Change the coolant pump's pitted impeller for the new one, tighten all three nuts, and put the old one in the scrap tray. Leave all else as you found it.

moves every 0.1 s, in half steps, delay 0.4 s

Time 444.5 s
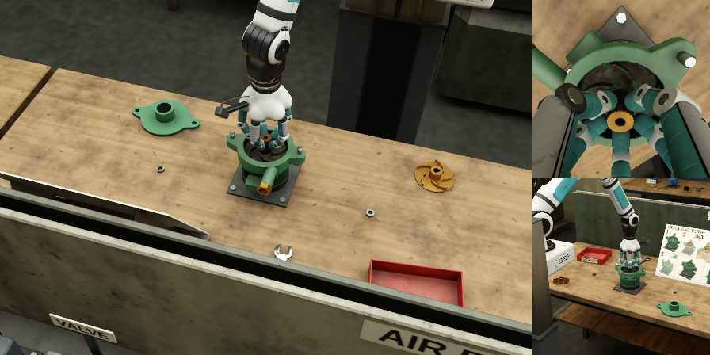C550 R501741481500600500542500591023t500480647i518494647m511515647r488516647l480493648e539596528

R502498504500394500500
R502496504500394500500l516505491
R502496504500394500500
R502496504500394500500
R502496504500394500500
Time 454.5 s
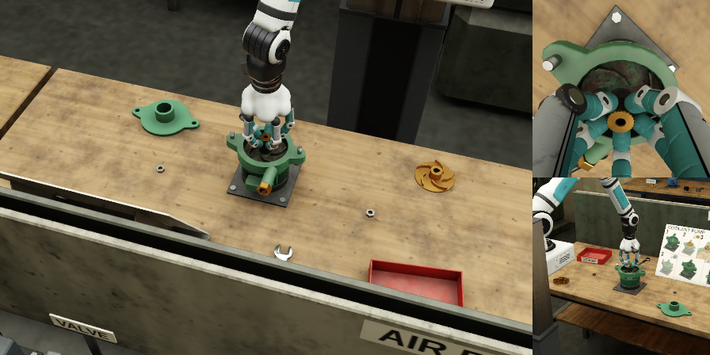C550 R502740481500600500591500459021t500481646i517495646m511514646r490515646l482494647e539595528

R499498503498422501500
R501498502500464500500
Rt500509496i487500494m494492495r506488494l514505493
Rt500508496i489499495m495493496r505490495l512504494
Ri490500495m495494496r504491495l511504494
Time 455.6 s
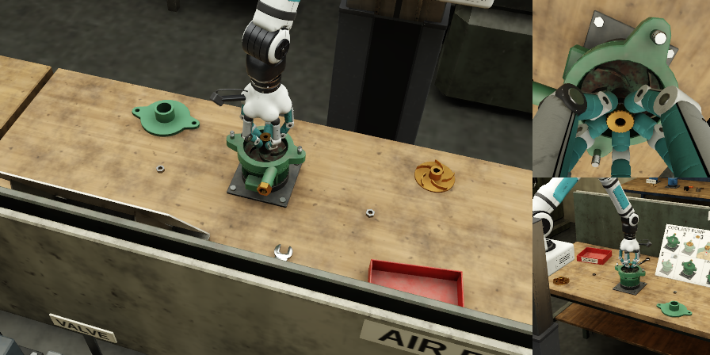C550 R502740481500600500574500567022t500481647i518495646m511515646r489515647l482494647e539595528

R499498503500600500500t500495500i505499500m503504500r497505500l495498500
R499498503500606500500i505499500m503504500l495498500
R501498502500606500500t500497500m502503501
R501498502500606500500m501502501l499500500
R501498502500606500500
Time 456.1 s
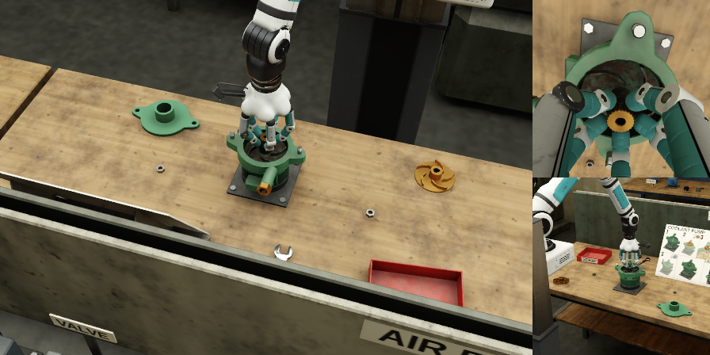C550 R502740481500600500591500541025t500478647i520494646m512516646r488516646l480494647e539595528

R501498502500606500500
R501498502500606500500
R499498503500606500500
R499498503500606500500
R501498502500606500500
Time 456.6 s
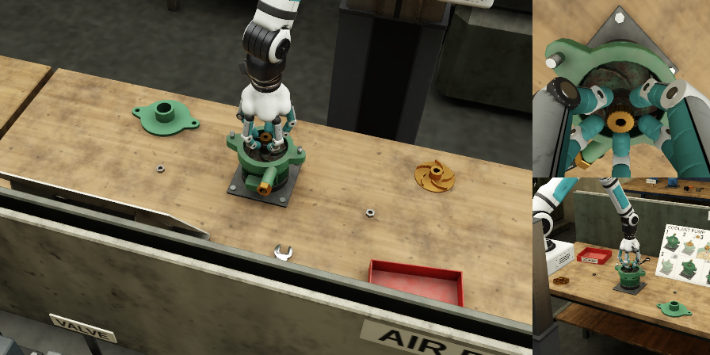C550 R502740481500600499584500446035t500474647i524493646m515520647r485521647l476492647e539595529

R501498502500606500500
R501498502500606500500
R499500503500606500500
R499500503500606500500
R501498502499606498500
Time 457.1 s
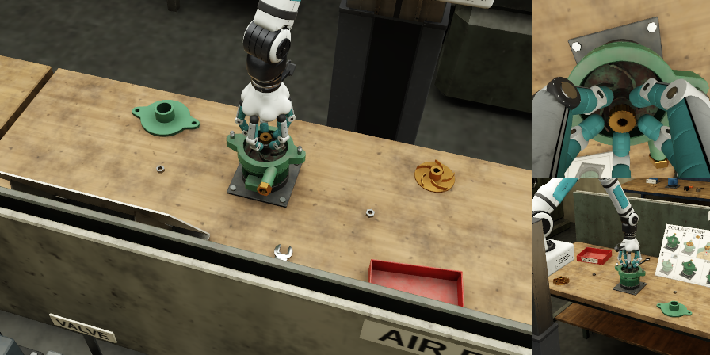C550 R502740481499600500500500400035t500474647i524493646m514520647r485521647l476492647e539595528

R501498502498606501500
R501498502500606500500
R501498502500606500500
R500498500500606500500
R501498502498606501500
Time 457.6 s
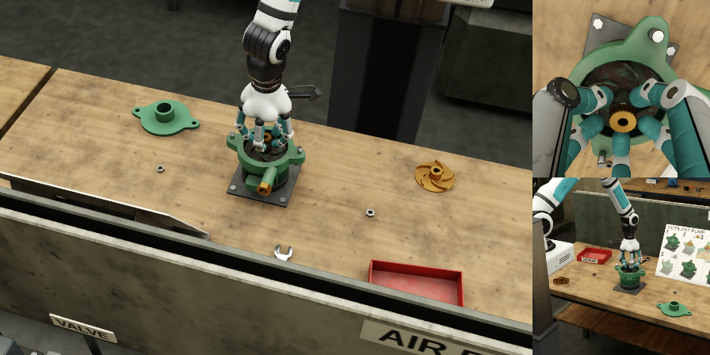C550 R502740481500600501416500446035t500474647i524493646m514520647r485521647l476492647e539595528

R499498503498606501500
R499498503500606500500
R501498502500606500500
R501498502500606500500
R501498502500606500500
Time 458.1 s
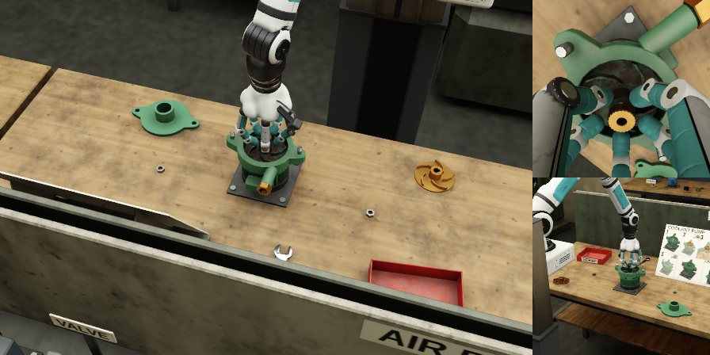C550 R502740481500600500409500541035t500474647i524493646m514520647r485521647l476492647e539595528

R501498502500606500500
R501498502500606500500
R501498502500594500500
R501498502500554500500
hold
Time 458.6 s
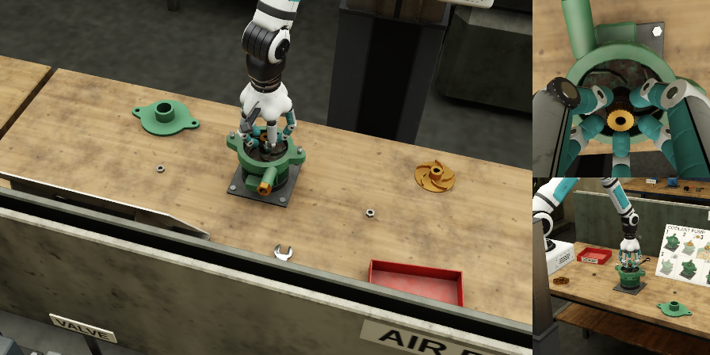C550 R502740481500600500485500599035t500474647i524493646m514520647r485521647l476492647e539595528

hold
R499496503t500501500m500499500r501499500l501500500
R499492503500496500500t500505500i496501500m498497500r503496500l505501500
R501494502500494500500t500505500m497496500l505502500
R501496502500494500500t500505500i495501500m497496500r503495500l506502500
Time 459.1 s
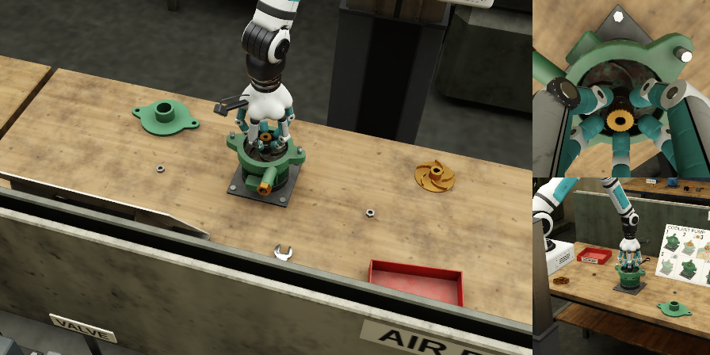C550 R502740481501600500547500588035t500474647i524493646m514520647r485521647l476492647e539595528

R501498502500492500500t500505500i495501500m497496500r503495500l506502500
R499498503498484501500t500500499i495501500m497496500r504495500l502501499
R499500503498452501500i495501500m497495500r501499499
R499500503500416500500t500505498i496501498m498496498r504495497l507502497
R501500502500396500500t500510497i491503495m495492495r507491494l513505494
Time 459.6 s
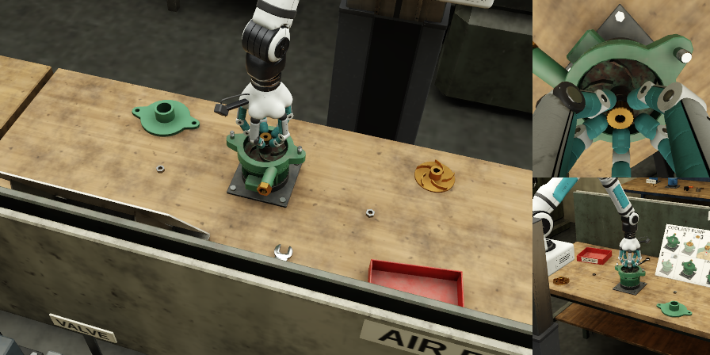C550 R502739481501600500544500590026t500479647i521494647m512517647r488517647l480494647e539595529

R501500502500394500500t500514494i486504491m492488491r510487491l518507490
R501498502500394500500i485504491m492487491r510486491
R501498502500394500500
R501498502500394500500r509486491
R502498504500394500500i486503492
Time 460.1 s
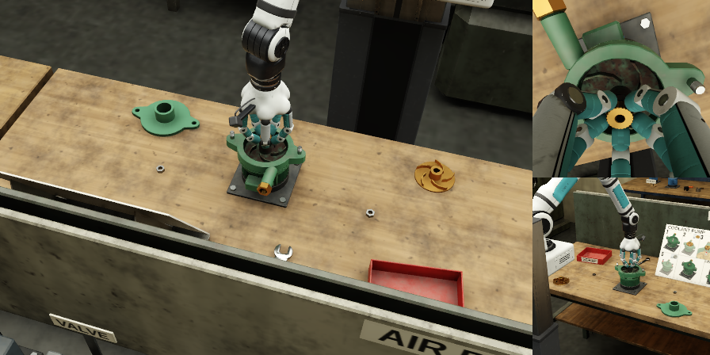C550 R502739481500600500490500599021t500480647i518495647m510515647r489514647l482494647e539595529

R502498504500394500500
R502498504500394500500
R502498504500394500500
R502498504500392500500
R502498504500392500500
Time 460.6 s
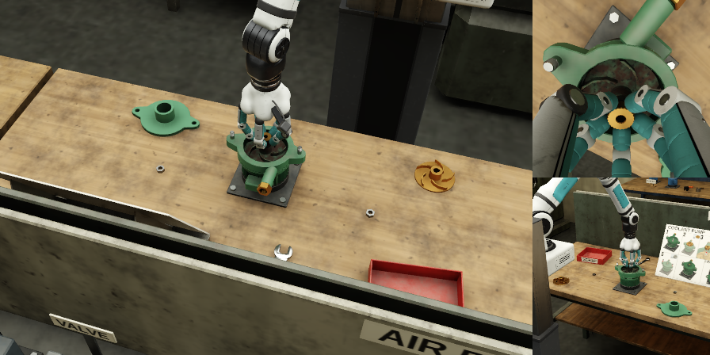C550 R501739481500600500411500546020t500481647i518495646m510515647r490514647l483494647e539595529

R502498504500394500500i485503492m491486491r507485491l516505492
R500498504500394500500
R500498504500394500500
R502498504500394500500
R502498504500394500500
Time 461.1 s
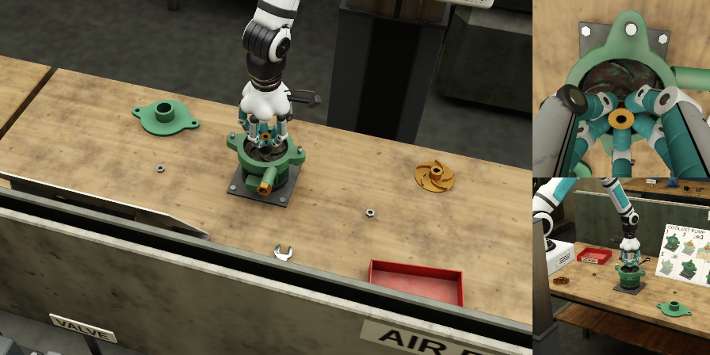C550 R501739481500600500414500449020t500481647i518495646m511515647r490515647l483495647e539595529

R502498504500394500500
R500498504501394502500
R500498504501394502500
R500498504502394499500
R500498504502394499500
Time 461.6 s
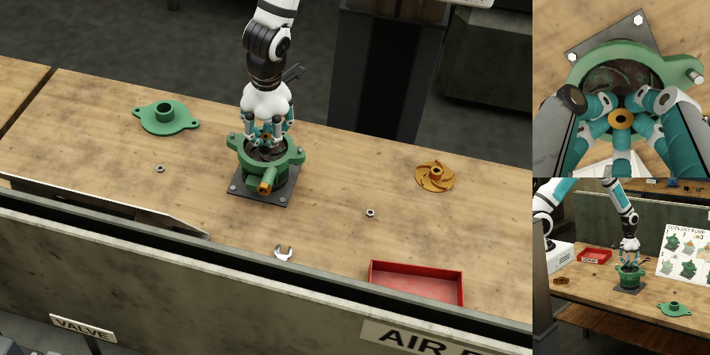C550 R502739481500600499496499400020t500481647i518495646m511514647r490515647l483495647e539595529

R500498504500394500500
R500498504500394500500
R500498504500394500500
R497498504500396500500
R497496504500426500500
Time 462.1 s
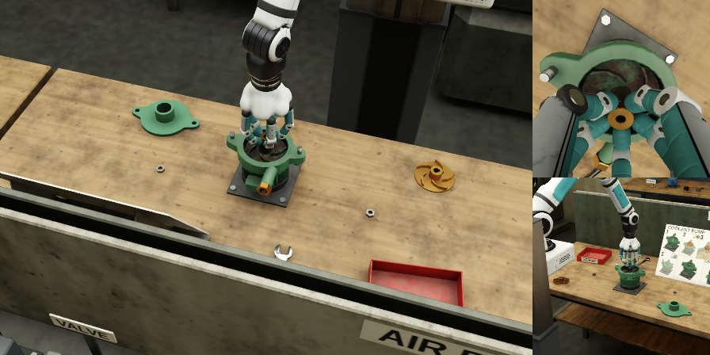C550 R502739481500600500582500442020t500481647i518495646m510515647r490515647l482495647e539595529

R499494503500468500500
R499488503t500511495r507485491l517504491
R499484503t500510495i486503492m492487491l516504491
R499480503t500510495i488502493m493489492r506487492l514504492
R501478502t500508496i490502494m495491494r505490494l512504493
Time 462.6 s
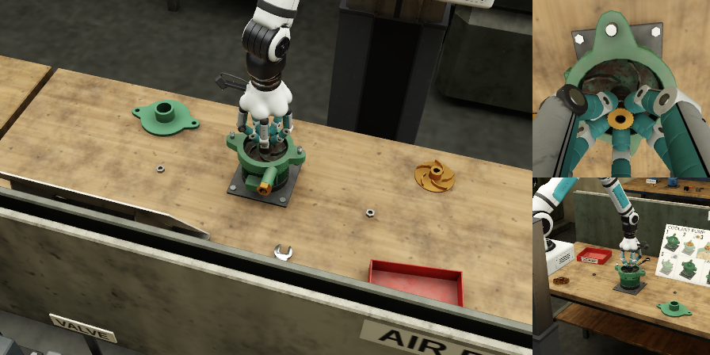C550 R502739481500600500596500528020t500481647i518495646m510514647r490514647l482495648e539595529

R501478502i490502495m495491495
R501482502t500509496
R499488503r504490495
hold
hold
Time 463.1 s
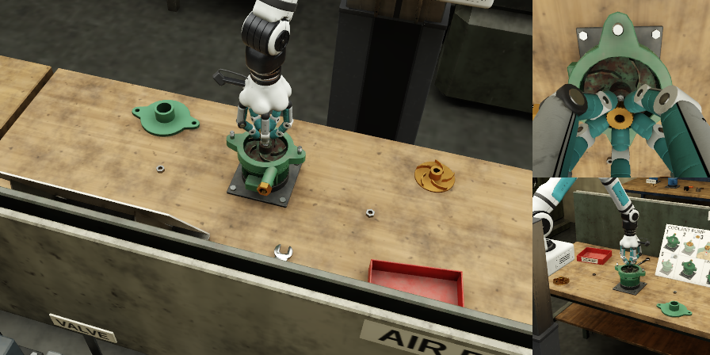C550 R501735481500600500595500531020t500480647i518494646m510514646r489514647l482494648e541592531

R484496508500510500500
R463496516500520500500
R436498524500534500500
R416500529498544501500
R405500534500550500500
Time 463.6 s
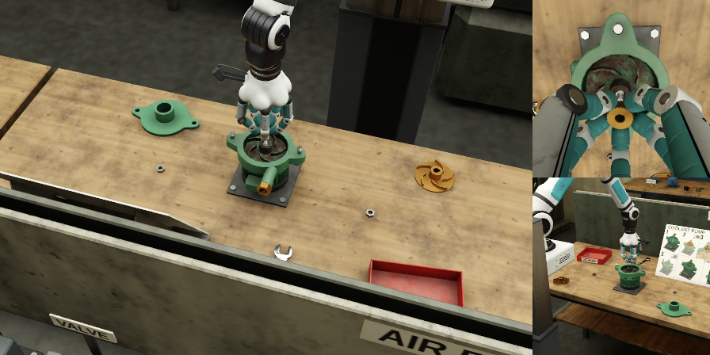C550 R501733481500600500595500531021t500480647i518494646m510514646r489514647l482494647e541591532

R404500537500556500500
R406514536501562502500t500510495i489502494r505490494l513505493
R412530533501566502500
R429558524501568502500t500511494i487502493m494489493r506489493l515505492
R453580517499570503500t500512494i486503493m493488493r506487493l516505491
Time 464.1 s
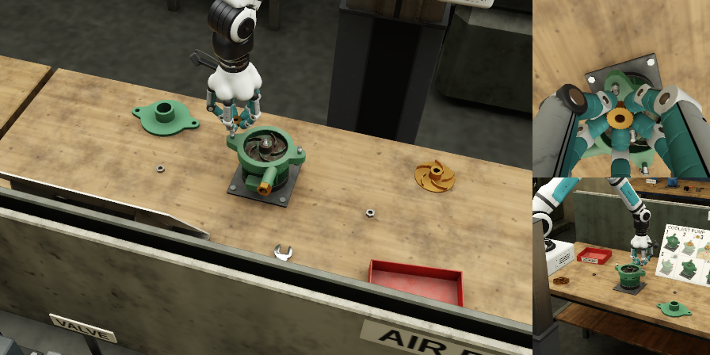C550 R483733487501600500600499498021t500480647i518494646m510514646r489514647l482494647e533595535

R478596509499564503500t500513493i485503492m492488492r507486492l517505490
R495598503498556501500t500512494
R503590501500548500500l517505491
R503578501501538502500
R503558501499522503500
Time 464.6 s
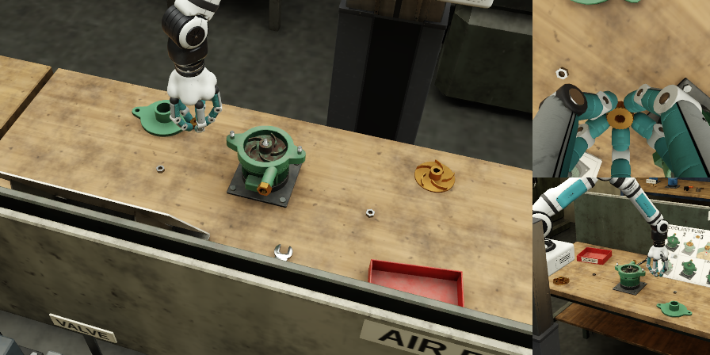C550 R462745495500600500580500440020t500480647i518494646m510514646r489514646l482494647e519608536

R502536504
R502514504
R503504501500500500500t500509495i490502495m496492495r504491495l513504493
Rt500510495i489502495m495491495r504490495
Rt500509496i490502495m496492496
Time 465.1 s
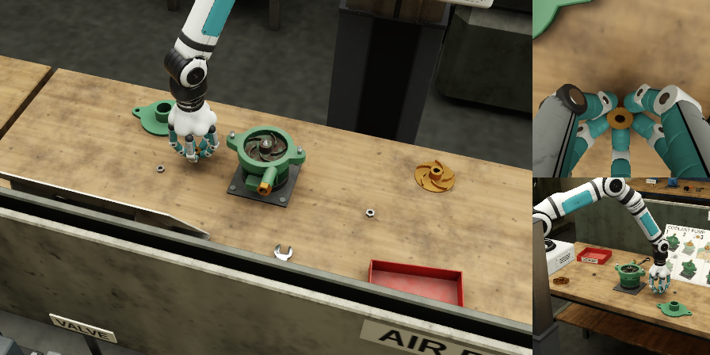C550 R461768495500600500550500414020t500480647i518494646m510514646r489514646l482494647e512624531

Rt500508496i492501496m496493496r503492496l510503495
Rt500503499i497501499m499498499r501497499l504501499
Rt500499500i500500499m500500499r500501500l499500500
Ri501500500m500501500
Rr499500500
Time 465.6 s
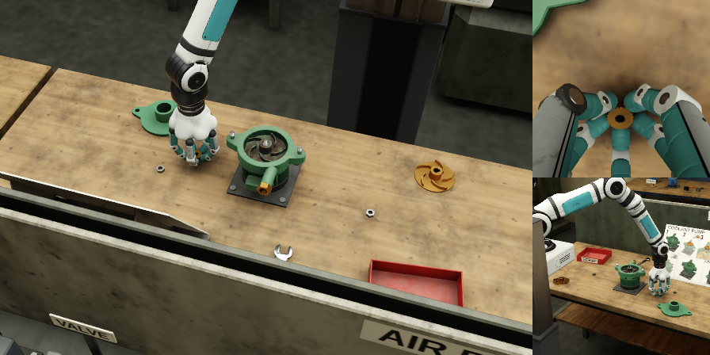C550 R461770495500600500550500413021t500480647i518494646m511514646r489514647l482494647e512626531

R501498502t500499500i501500500m500501500r499501500l499500500
Rt500497500i502499500m502502500r498502500l497499500
Rt500493499i507497499m505506499r495506499l491497499
Rt500495499i506498500m504506500r495506499
Rr497505500l495499500
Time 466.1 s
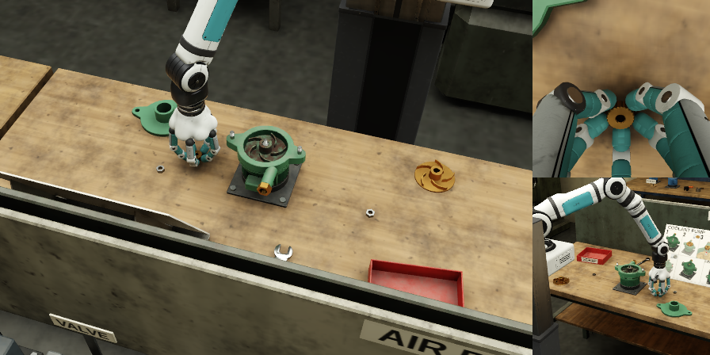C550 R461770495500600500550500413024t500478647i520493646m511515646r489515647l481493647e512626531

Rl499500500
R501496502
R502492504
R502488504
R503482501500502500500
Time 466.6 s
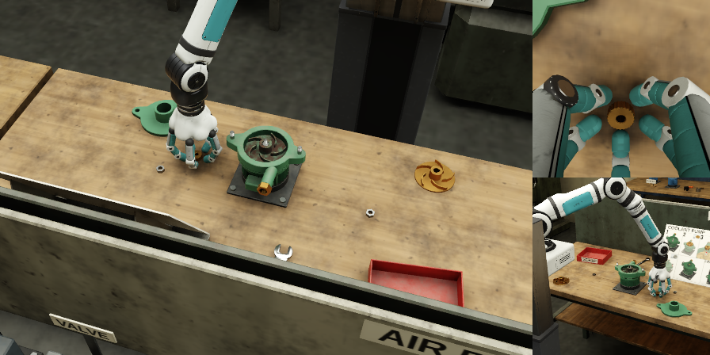C550 R461770495500600500550500413038t500472646i526491646m516521646r484521646l473491647e512626531

R503468501500508500500
R501452502500516500500
R501424502500528500500
R504402500500540500500
R513392495500548500500
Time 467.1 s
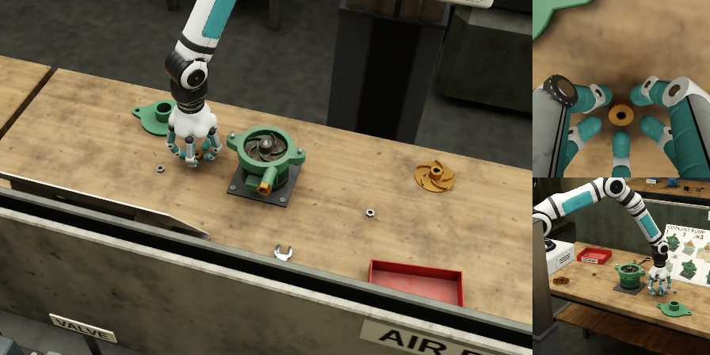C550 R461768496500600500549500413039t500472646i526491646m516522646r484522646l473491647e512624532

R527396491500552500500
R554416484500556500500
R581438475502556499500
R598464468501554497500
R605484465499550498500
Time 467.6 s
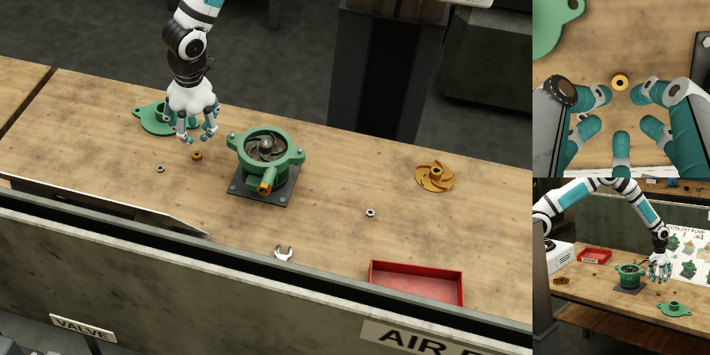C550 R462747495499600500521500402039t500472646i526491646m516522646r484522646l473491647e518609536

R605496465500546500500
R596496465500540500500
R579498474499532498500
R554498484499522498500
R528500493499512498500
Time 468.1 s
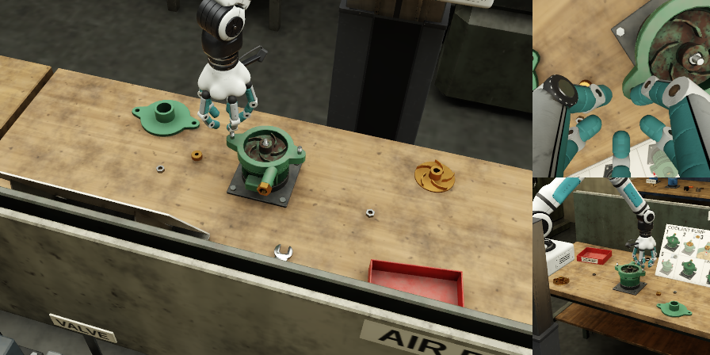C550 R484733488500600500471500404039t500472646i526491646m516522646r484522646l473491647e533595535

R508498498
hold
R499498503
R501502502
R501514502500502500500
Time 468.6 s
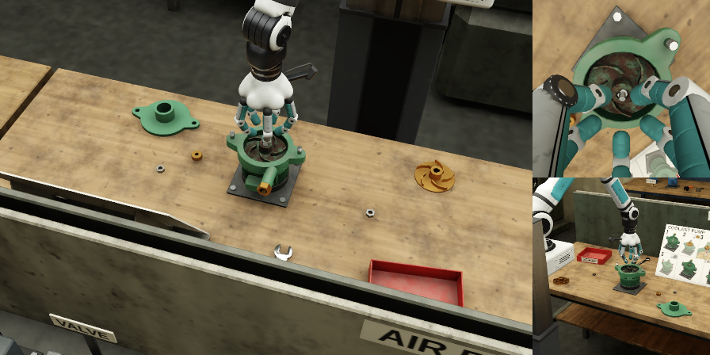C550 R502733481499600500448500415039t500472646i526491646m516522646r484522646l473491647e542591531

R499528503500504500500
R499542503500504500500
R499546503500504500500
R501542502
R501530502
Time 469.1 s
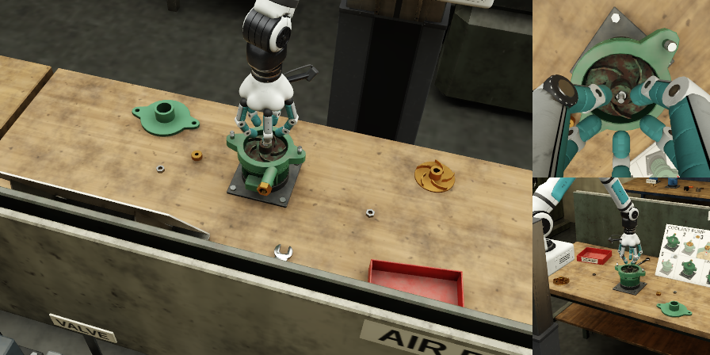C550 R502734481500600500447500415039t500472646i526491646m516522646r484522646l473491647e541592531

R501516502
hold
hold
Rt500503501i498501501m499499501r501498501l502501501
Rt500504501i497501501m498498501r502497501l504501501
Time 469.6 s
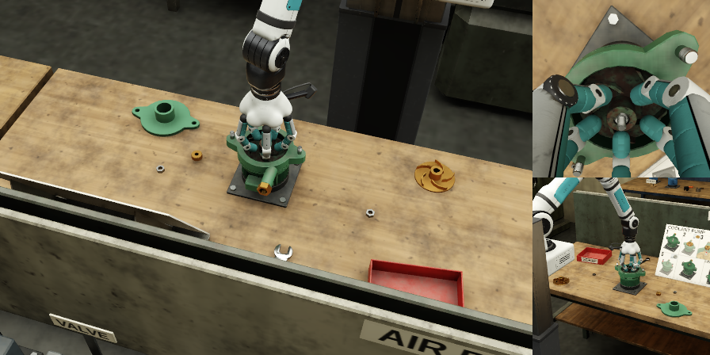C550 R501745481500600500445500417038t500473646i526491646m516522646r484522646l474492646e537599526

Rt500505500i497502500m498498500r502497500l504501500
Rt500506500i495502500m497496500r503495500l506502500
R502496504t500506500i495502500m497496500r503495500l506502500
Rt500505500i495501500r503496500l505502500
R501496502t500500499i495502500m500500499r500499499l501500499
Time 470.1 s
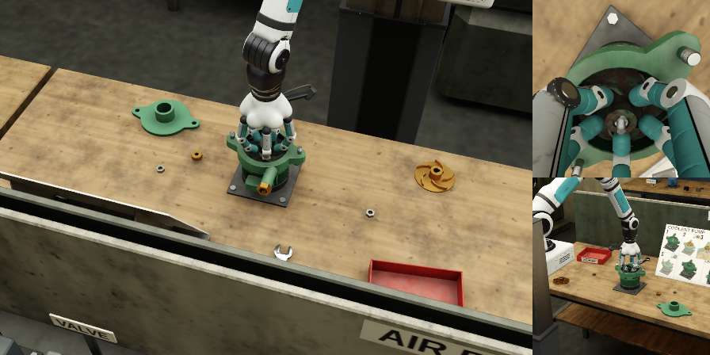C550 R502746481500600500445500417034t500475647i524492647m515520647r486520647l476492647e537599526

Rt500509495i489503494m493491494r507490493l512503493
R501496502t500517490i479507486m487482487r514481486l522507486
R501494502t500517491i479507486m487481487r514480486l523507486
R501488502m487482487r514480486
R501482502t500518489i477507484m485480485r516478483l524509484
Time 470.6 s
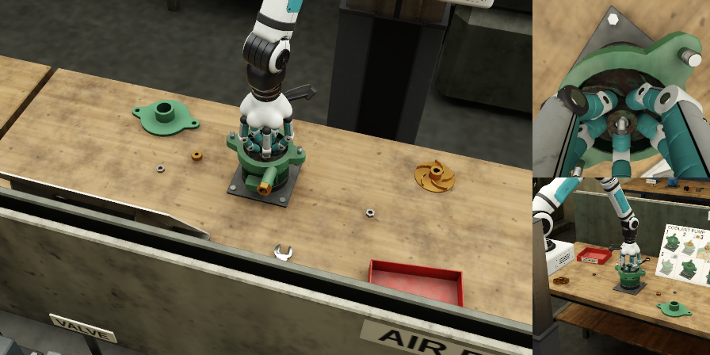C550 R502746481500600500445500417026t500480648i520494648m513518647r488517648l481494648e537599526

R501476502t500520488i474508482m484478483r517477481l526510482
R501466502t500521488i473508481m483477482r518476480l527510481
R501462502
R501462502t500520488r518475480
R500464500
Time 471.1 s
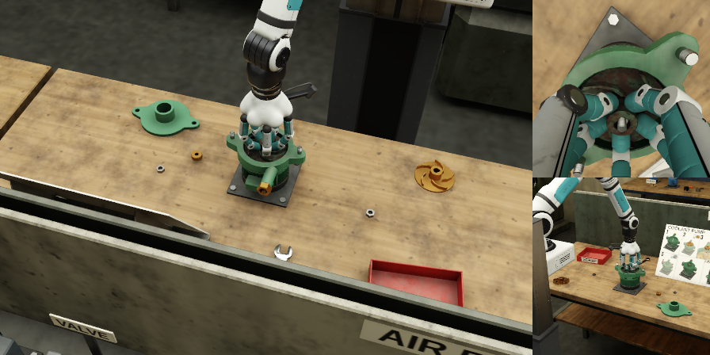C550 R502744481500600500445500417022t500482646i518494646m511516646r488516646l483494646e538598527

R501466502
R501472502
hold
hold
hold
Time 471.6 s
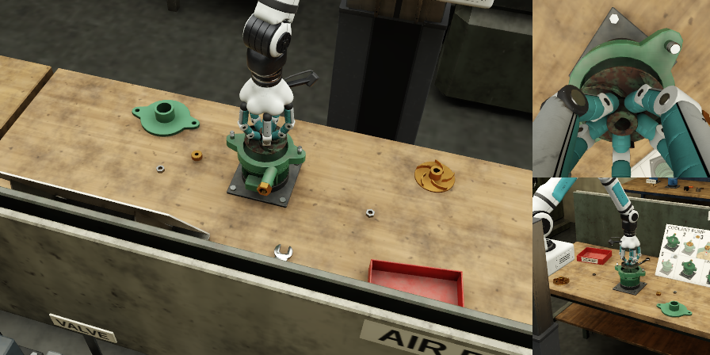C550 R502736481500600500445500417022t500482646i518494646m511516646r489516646l483494646e541593530

R499488503
R499480503
R501478502
R501480502
hold
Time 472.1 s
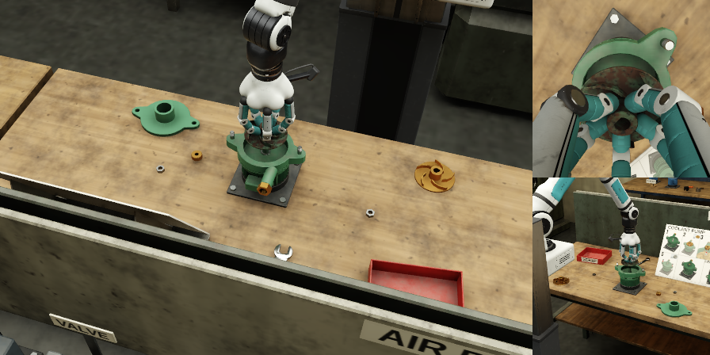C550 R502733481500600500445500417022t500482646i518494646m511516646r489516646l483494646e542591532

Ri473509481l527511481
hold
hold
B503500500
B512500500
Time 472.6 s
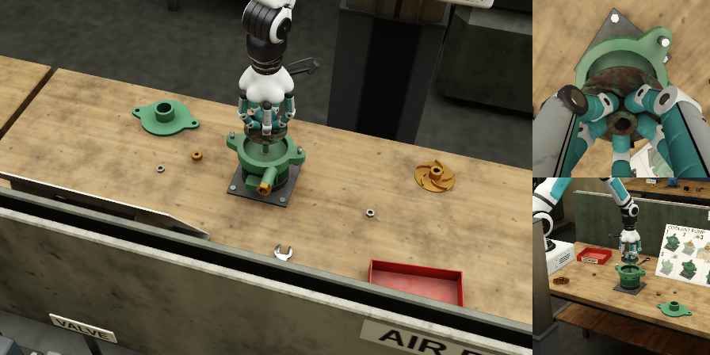C550 R502729481500600500445500417022t500482646i518494646m511516646r489516646l483494646e543589533

R500496500 B523500500
B529500499
B527500499
B517500500
hold
